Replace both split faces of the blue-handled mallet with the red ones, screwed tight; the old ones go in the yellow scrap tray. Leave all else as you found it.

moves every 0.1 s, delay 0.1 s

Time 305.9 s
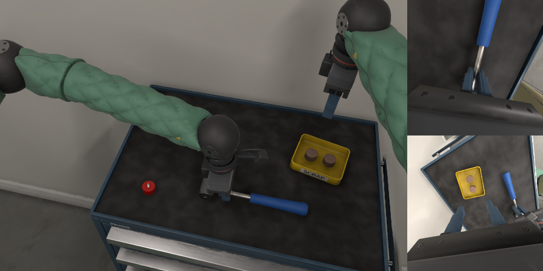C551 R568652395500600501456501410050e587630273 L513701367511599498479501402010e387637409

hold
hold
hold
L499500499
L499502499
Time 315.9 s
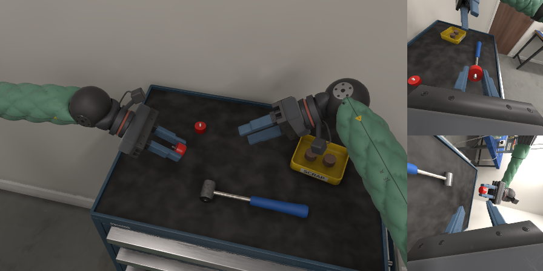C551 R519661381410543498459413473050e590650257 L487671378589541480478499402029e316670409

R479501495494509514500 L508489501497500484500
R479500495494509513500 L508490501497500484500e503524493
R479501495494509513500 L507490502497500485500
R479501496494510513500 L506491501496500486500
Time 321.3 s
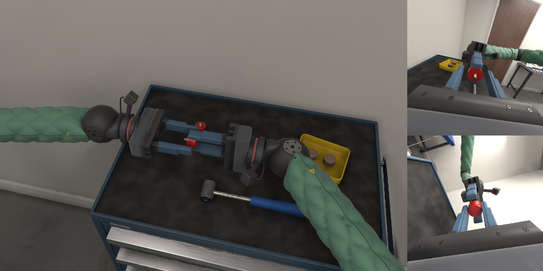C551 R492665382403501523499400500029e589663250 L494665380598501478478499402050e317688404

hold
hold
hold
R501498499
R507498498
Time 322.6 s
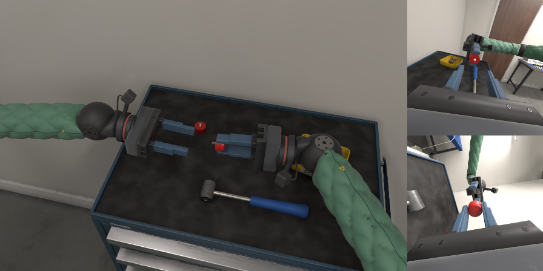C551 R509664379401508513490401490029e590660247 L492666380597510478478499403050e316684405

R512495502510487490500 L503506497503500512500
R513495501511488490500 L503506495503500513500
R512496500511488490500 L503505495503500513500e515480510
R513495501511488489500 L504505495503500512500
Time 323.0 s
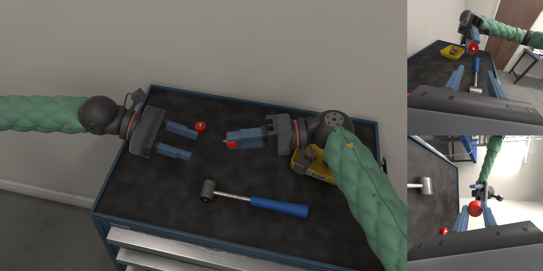C551 R515662380402522498480406473029e589658255 L494669378594528479478499402050e320677408

R513495502510488489500 L504507496503500512500
R513496502510487490500 L503507496503500513500
R513496502510487490500 L503506496503500513500
R513496502510488490500 L504507495503500512500
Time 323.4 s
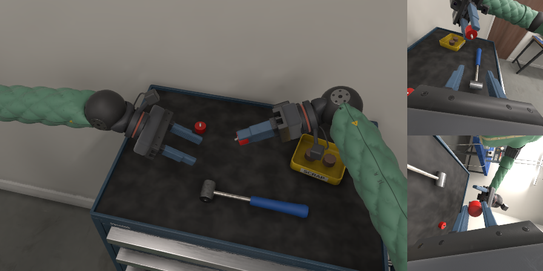C551 R520661381408537485473414456029e588656263 L496672377587544480478499402050e326669411

R513495502510488490500 L505507495503500512500e521480507
R515495502511487489500 L505507495503500513500
R515495503511487489500 L505506496503500513500
R514496503510488490500 L504507496502500512500
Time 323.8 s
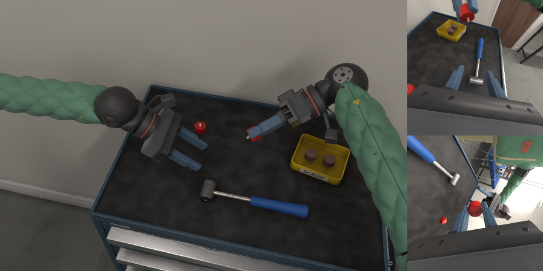C551 R527660382418552477470426439029e587653270 L498676376578560482478499402050e334660414

R513496503510488490500 L504508495503500512503
R514495503510488490500e495491520 L504507496503500512500
R515495502511488489500 L504507495503500513500
R516495503511488490500 L504507495503500512495
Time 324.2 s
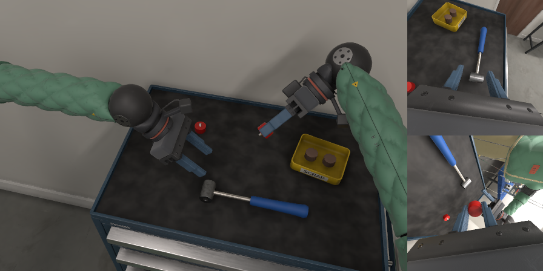C551 R533659383431567472473440425029e586649275 L501680374567573485478499402053e343653415

R516495503510488490500e496490516 L505507494503500512494
R516495504510488490500e497482514 L505508495503500512500
R515495505510488489500e497477511 L504507495503500513500
R514494505511487489500e498476509 L504507496503499513500
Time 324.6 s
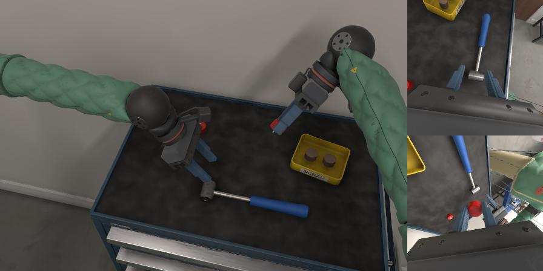C551 R540657385446579472479455413029e586642277 L503683373553584488478500402047e353646416

R514494505511487489500 L505507495503500512500
R515496504511488489500e498479505 L505510494503500512500
R515494506511488490500e498477504 L506505496503500512496
R515494505510488490500e498480503 L505507495503500512500
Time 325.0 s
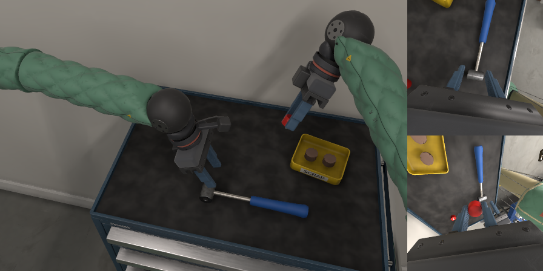C551 R546656387463590477490471405029e586631276 L506687371538592492479500402047e365639415

R515495506510488490500 L505509494503500513495
R516493507511488490500 L506506495503500513505
R515495506511488490500e499494502 L506507495503500512500
R515494505511488489500 L505507495503500512500
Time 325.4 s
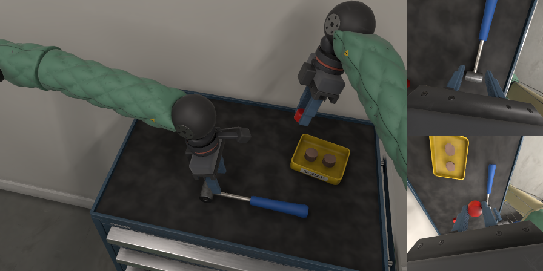C551 R553655389480597485504486401029e586627275 L509691369521598495478500402047e377634412

R513493505510488490500 L504506495503500511490
R512494505509490491500 L504506495502500510496
R511495504507491492500 L503505497502500509497
R508495504506493494500 L503504498502500508500
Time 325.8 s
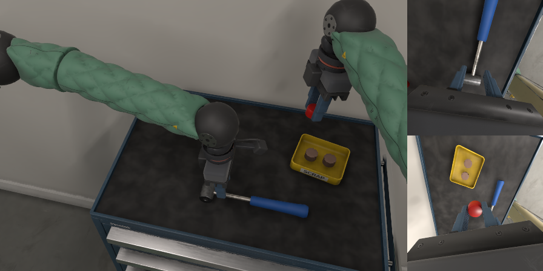C551 R559653391494600496518497402029e587626273 L511694367506600498478500402040e387631409

R505496503505494495500 L502502498502500506500
R504496502504496496500 L501501497501500504500
R502497501503497497500 L499500498
L499499499500500501503
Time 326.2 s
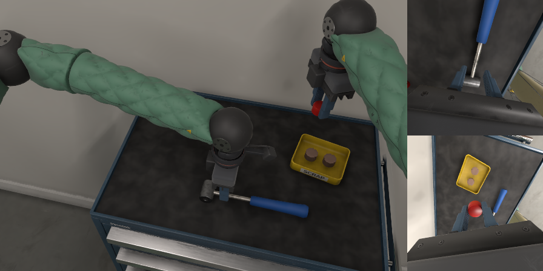C551 R561652392500600501524501403029e587625271 L512695367500600500478500402039e392630407

hold
hold
L499499499501500500496
hold
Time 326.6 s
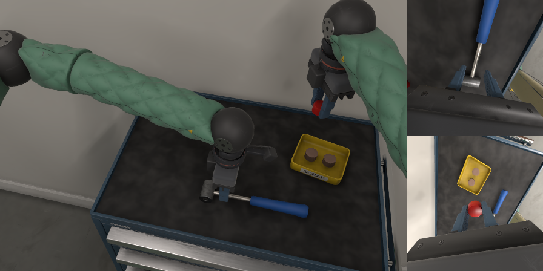C551 R561653392500600501525501403029e587625271 L512695367499600500478500402042e393630407

hold
hold
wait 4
L499498500
hold
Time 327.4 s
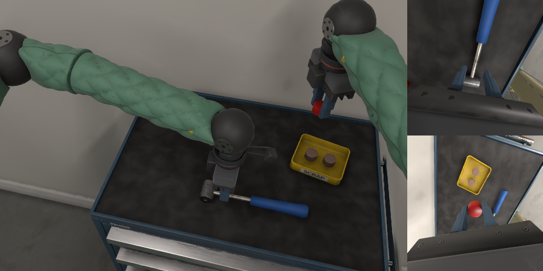C551 R561653392500600501525501403029e587625271 L512695367499600501478501402038e393630407

hold
hold
L498509500499500499496
L499518500499500499492
L499524499e507516498
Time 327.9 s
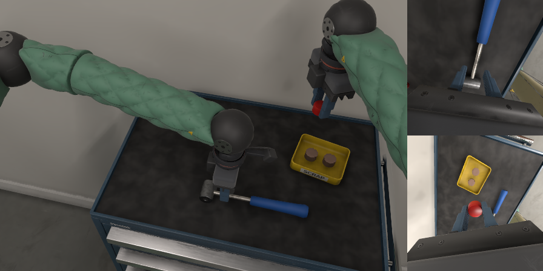C551 R561653392500600502525502403029e587625271 L512699367500600500478500402031e392632407

L500520499
L500513499
hold
hold
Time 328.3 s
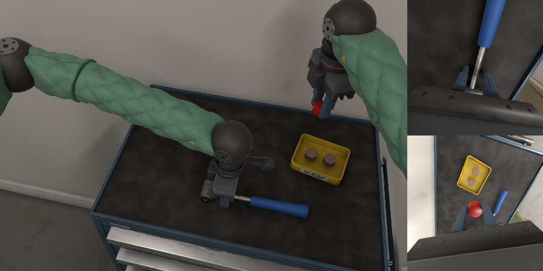C551 R561653392500600501525501403029e587626271 L513705367500600500478500402030e393635407

L498498499500500500470
hold
hold
hold
hold
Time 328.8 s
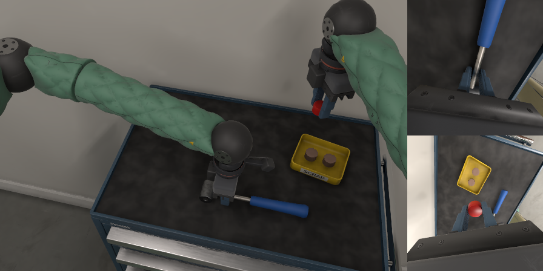C551 R561653392500600501525501403029e587626271 L513705367500600500478500402010e393635407

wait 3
L499494499500499498500
L500489499500499496500
L501483499499500494500
L500480499499502492500
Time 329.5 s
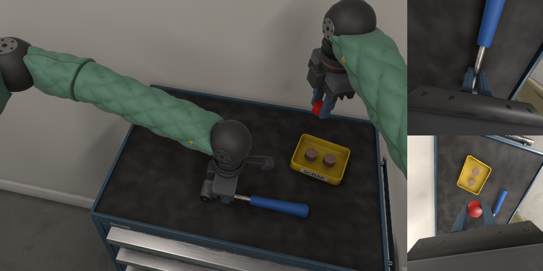C551 R561653392500600501525501403029e587626271 L513703367502600500479500402010e391634407

L499481499499505491500
L499483500499507489500
L500486499499510488500
L499487499499511487500
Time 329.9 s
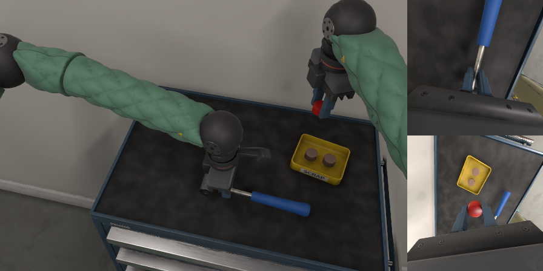C551 R561652392500600502525502403029e587626271 L513697367514599498472502404010e385634410

L500487498500512487500
L500487499501512487500
L500487499501512487500
L499487499501511486500
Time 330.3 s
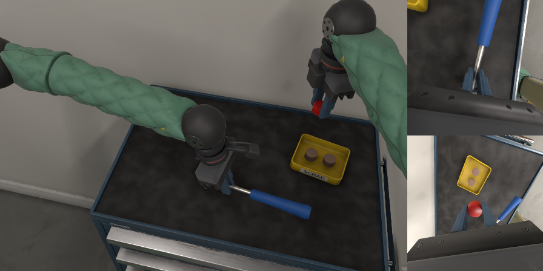C551 R561653392500600501525501403029e587626271 L514693367530595494456509411010e377638412

L499488499502511486500
L499489500502511486500
L500489499502511487500
L499490499503510486500
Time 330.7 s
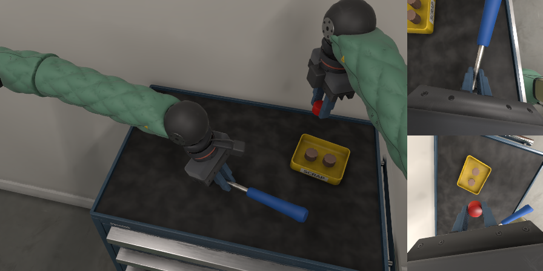C551 R561653392500600502525502403029e587626271 L514689367546588491444520419010e368643414

L499490499504510486500
L498489500504510486500
L498489500504510486500
L498490499505509486500e485516500
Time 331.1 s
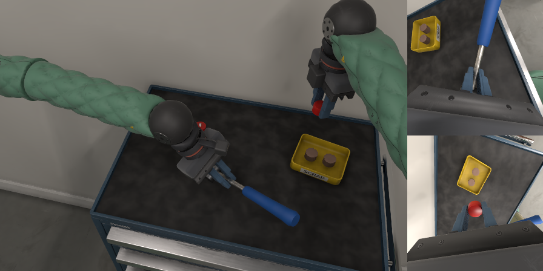C551 R561653392500600501525501403029e587626271 L514686367560579488438536430010e361648415

R495497499 L498490499505509486500
R491497498 L499490499505509486500
R487499496 L498491499506508485500
R484498496 L498491499506507485500
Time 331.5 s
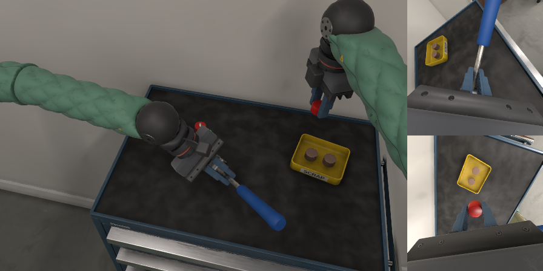C551 R559652392500600502524502403029e587625271 L514683367572567485438553442010e354654415

R480497495 L498491499506507486500
R475497494 L498491500506507486500
R471497492500500501500 L498492499507507485500
R469497492 L497492499507506485500
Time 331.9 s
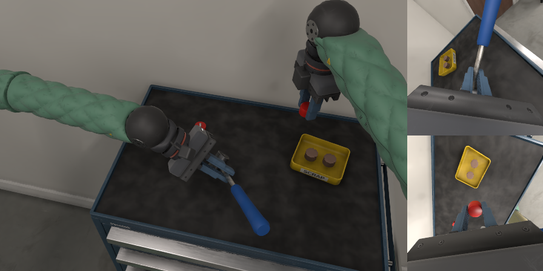C551 R551652390500600502524502403029e587625271 L513680367583553483445570455010e348660414

R467497491 L497493499508506486500e489515497
R466497491 L498492499508505486500
R466497491499500500500 L498493499508505485500
R467498491 L497493499508504485500
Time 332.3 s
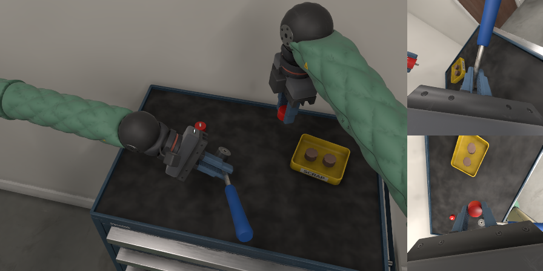C551 R538652387499600502524502403029e586625273 L513678367590538481457585469010e343667413

R467498492 L497493500508504485500
R467498492 L497493499508503485500
R467497492e495498514 L497494498508503485500
R467497493 L497494498508502486500
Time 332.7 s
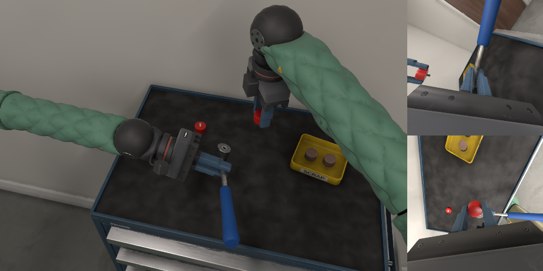C551 R525652384499600501524501403029e585624277 L512676368596521480475595482010e339676410

R470496493 L498494499507501487500
R474496493 L498495499506501488500
R478497494 L498496499505501490500
R481497495 L497495499505501492500
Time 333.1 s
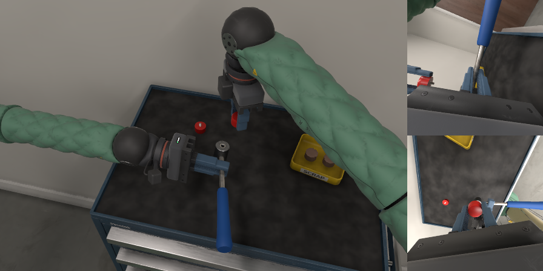C551 R514651382499600501524501403029e584623280 L512675368598507479492599494010e337685407

R486497496 L498496499503500494500
R489497497 L498497499501500495500
hold
hold
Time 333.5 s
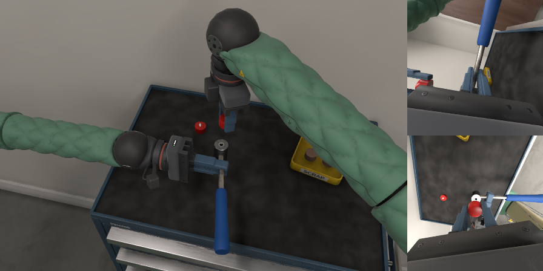C551 R509650381499600501524501403029e583623282 L512675368598500479500600499010e336689406

hold
hold
R498498499
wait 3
R498503498
R497508497
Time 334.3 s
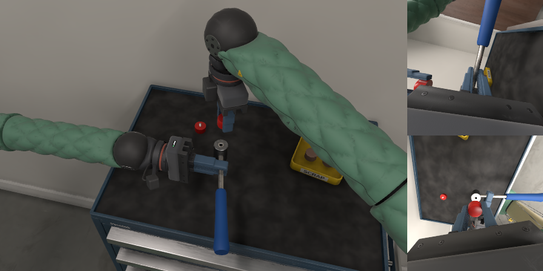C551 R509650381499600501524501403029e583623282 L512675368598500479500600499010e336689406

R496514497e500506502
R495518497
R495520498
R496521498
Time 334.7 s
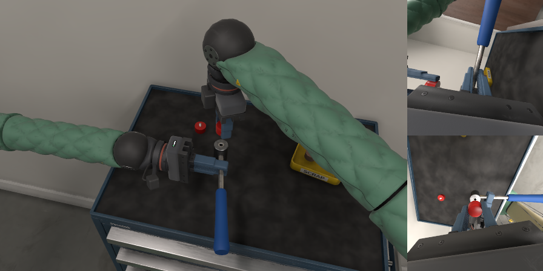C551 R508657380499600501524501403029e584625281 L512675368598500479500600499010e336689406

R497516499
R498511499
hold
R498501499
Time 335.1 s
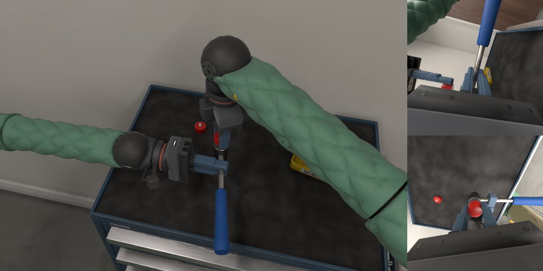C551 R507664380499600501524501403029e584628281 L512675368598500479500600499010e336689406

hold
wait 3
R499499500
R499500500
hold
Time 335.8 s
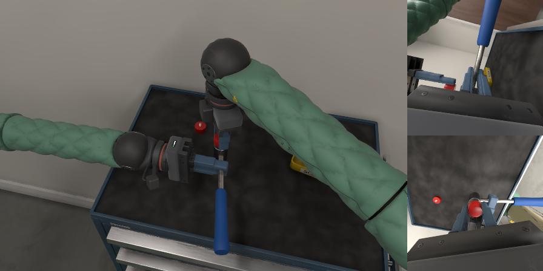C551 R507665380499600501524501403029e584628281 L512675368598500479500600499010e336689406

R498500500
R498500500
R498501499
R499501499
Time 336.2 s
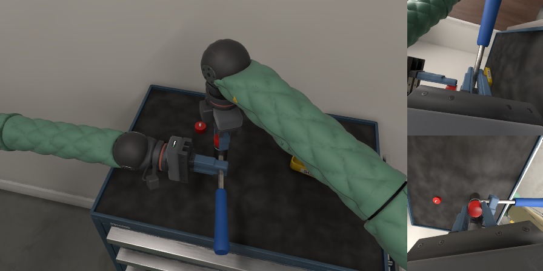C551 R507665380499600501524501403029e584628281 L512675368598500479500600499010e336689406

R499501499
R499500499
R498500500
R498501500
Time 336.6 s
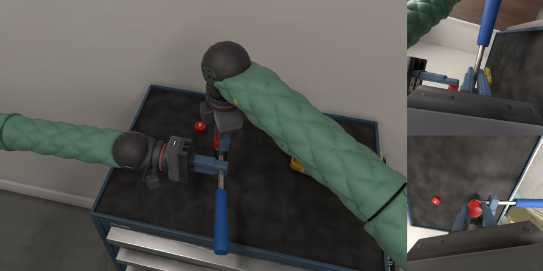C551 R508666380499600501524501403029e584629281 L512675368598500479500600499010e336689406

R498498499
L499497499
hold
hold
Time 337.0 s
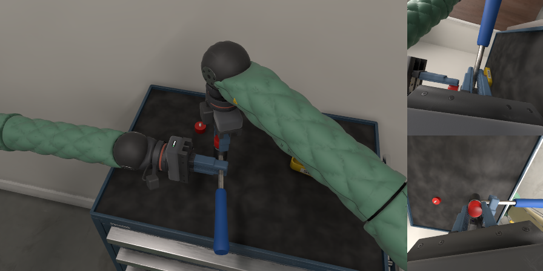C551 R508666380499600501524501403029e584629281 L512675368598500479500600499010e336689406

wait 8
R498499499
R498500500
R498500500500504500500
R499500499500509500500
